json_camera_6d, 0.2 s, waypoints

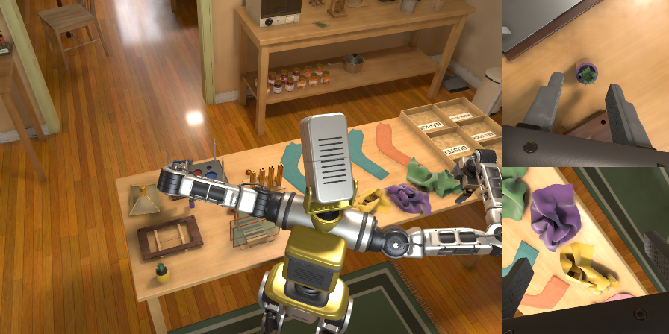R 773 72 1584, -1 48 87, -9 87 -48, 110. L -267 124 1829, 5 58 81, 91 31 -28, 43. Base. Camera 1449, 3 -72 -69
{"right": {"position": [0.773, 0.072, 1.584], "rotation": [0.996, 0.084, -0.035, -0.091, 0.871, -0.483], "gripper": 0.110}, "left": {"position": [-0.267, 0.124, 1.829], "rotation": [0.415, -0.753, 0.511, 0.908, 0.309, -0.282], "gripper": 0.043}, "base": [0.000, 0.000, 0.000]}

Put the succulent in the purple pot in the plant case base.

{"right": {"position": [0.773, 0.072, 1.584], "rotation": [0.997, 0.076, -0.023, -0.078, 0.874, -0.480], "gripper": 0.110}, "left": {"position": [-0.263, 0.144, 1.857], "rotation": [0.415, -0.753, 0.510, 0.908, 0.309, -0.282], "gripper": 0.043}, "base": [0.000, 0.000, 0.000]}
